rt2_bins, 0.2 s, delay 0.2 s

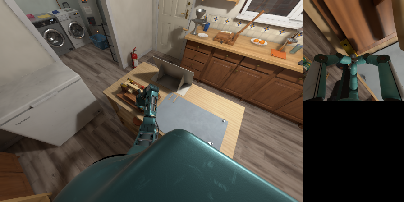R 392 -373 85, 1 0 -100, -87 -50 0, 9, tips 0 -15 136, 11 6 136, -9 5 136. Base. Head -53 54. Camera 74 -59 791, 35 -47 -81, -80 -60 0

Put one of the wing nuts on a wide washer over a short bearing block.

0 128 128 128 128 128 128 255 128 128 128 128 128 128 128 128 128 128 128 128 128 128
